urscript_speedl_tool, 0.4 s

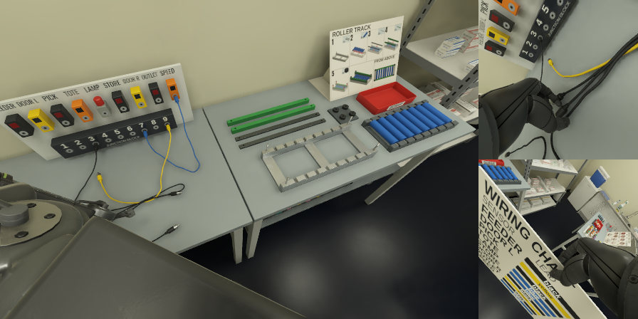R 760 261 -138, -16 98 -10, 80 19 56, 0, tips 13 34 104, 17 44 105, 3 43 104, -10 40 102, -23 41 92. L -437 671 239, -23 96 -12, 59 4 -80, 14, tips 12 -21 104, 13 -58 105, 6 -37 63, -9 -34 56, -18 -33 51. Base. Head 23 54. Camera 1534, 0 81 58, 100 0 0

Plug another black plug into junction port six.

speedl(in_tool([0.000, 0.000, 0.000, 0.00, 0.00, 0.00]), a=5) # right
rq_move(255) # right
set_thumb([0.000, 0.000, 0.000]) # right
set_index([0.000, 0.000, 0.000]) # right
set_middle([0.000, 0.000, 0.000]) # right
set_ring([0.000, 0.000, 0.000]) # right
set_little([0.000, 0.000, 0.000]) # right
speedl(in_tool([0.000, 0.000, 0.000, 0.00, 0.00, 0.00]), a=5) # left
rq_move(242) # left
set_thumb([0.000, -0.016, 0.000]) # left
set_index([0.001, 0.021, -0.001]) # left
set_middle([0.000, 0.000, 0.000]) # left
set_ring([0.000, 0.000, 0.000]) # left
set_little([0.000, 0.000, 0.000]) # left
set_base([0.000, 0.000, 0.000])
set_head([0.00, 0.00])
